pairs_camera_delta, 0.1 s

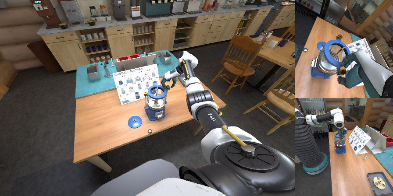R 153 -85 818, 0 67 74, -100 -7 7, 35, tips 15 22 124, 24 72 125, 6 71 125, -10 40 66, -21 39 59. Base. Head -25 48. Camera 839, 0 -67 -75

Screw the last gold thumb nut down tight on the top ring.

position x=-1 y=+0 z=+0 rotation rx=-0.1 ry=-5.7 rz=-6.3 thumb thumb_x=+0 thumb_y=+0 thumb_z=+0 index index_x=+0 index_y=+0 index_z=+0 middle middle_x=+0 middle_y=+0 middle_z=+0 ring ring_x=+0 ring_y=+0 ring_z=+0 little little_x=+0 little_y=+0 little_z=+0 | base forward=+0 left=+0 turn_left=+0.0 | head pan=+0.1 tilt=+0.1
